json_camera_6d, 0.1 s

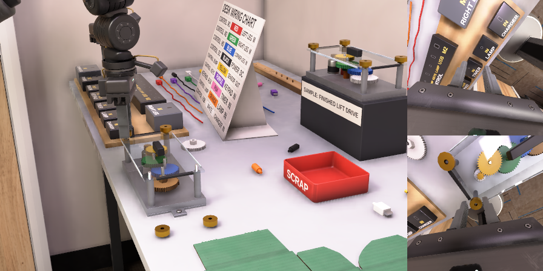R -166 -14 1150, 4 94 35, 1 35 -94, 32. L -229 -177 1417, 4 94 34, -81 23 -55, 35. Base. Camera 1272, -3 -94 -35
{"right": {"position": [-0.166, -0.014, 1.150], "rotation": [0.999, -0.038, -0.007, 0.007, 0.345, -0.939], "gripper": 0.032}, "left": {"position": [-0.229, -0.177, 1.417], "rotation": [0.592, 0.258, -0.763, -0.805, 0.231, -0.546], "gripper": 0.035}, "base": [0.000, 0.000, 0.000]}

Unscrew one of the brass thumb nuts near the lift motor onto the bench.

{"right": {"position": [-0.166, -0.013, 1.150], "rotation": [0.947, 0.077, -0.312, -0.319, 0.337, -0.886], "gripper": 0.032}, "left": {"position": [-0.229, -0.177, 1.417], "rotation": [0.592, 0.258, -0.763, -0.805, 0.231, -0.546], "gripper": 0.035}, "base": [0.000, 0.000, 0.000]}
